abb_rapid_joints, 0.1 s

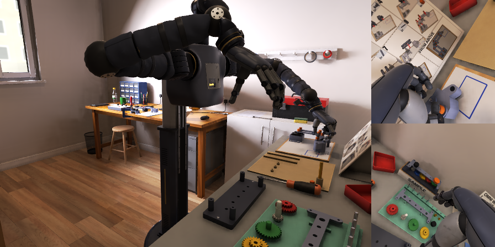R joints 105 89 -85 124 -100 76 -143, 449 -377 313, 0 0 -100, 100 0 0, 96, tips 15 -12 123, 21 106 124, 4 106 125, -13 107 122, -28 104 102. L joints 95 61 -122 101 71 -25 22, 557 275 75, 2 -1 -100, -87 49 -3, 15, tips 17 -26 106, 17 -68 108, 6 -43 74, -10 -40 66, -21 -39 60. Torso joints 728. Base. Camera 646 -942 388, -57 79 -22, 81 59 0
T_ROB_R: MoveAbsJ [105.5,88.8,-85.2,124.2,-99.9,76.5,-143.5], vmax, fine, tool0;
T_ROB_R: g_MoveTo 96.0;
T_ROB_R: Set_thumb [15.0,-12.0,123.1];
T_ROB_R: Set_index [21.1,105.7,124.2];
T_ROB_R: Set_middle [4.0,106.2,125.3];
T_ROB_R: Set_ring [-12.5,106.7,121.6];
T_ROB_R: Set_little [-28.1,104.4,102.2];
T_ROB_L: MoveAbsJ [94.6,60.9,-121.8,100.9,71.3,-25.0,22.5], vmax, fine, tool0;
T_ROB_L: g_MoveTo 14.6;
T_ROB_L: Set_thumb [17.1,-26.0,106.1];
T_ROB_L: Set_index [17.1,-67.9,107.9];
T_ROB_L: Set_middle [6.3,-43.3,74.0];
T_ROB_L: Set_ring [-9.6,-40.4,66.2];
T_ROB_L: Set_little [-21.2,-39.1,59.7];
Set_torso [728.2];
Set_base [0.0,0.0,0.0];

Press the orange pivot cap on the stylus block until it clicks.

T_ROB_R: MoveAbsJ [105.4,88.6,-85.3,123.9,-99.9,76.4,-143.5], vmax, fine, tool0;
T_ROB_R: Set_thumb [14.9,-11.9,123.1];
T_ROB_L: MoveAbsJ [93.4,60.7,-121.8,100.3,70.1,-24.0,23.1], vmax, fine, tool0;
T_ROB_L: g_MoveTo 14.8;
T_ROB_L: Set_index [17.2,-68.4,107.1];
T_ROB_L: Set_middle [6.3,-43.4,74.2];
T_ROB_L: Set_little [-20.8,-38.8,59.8];
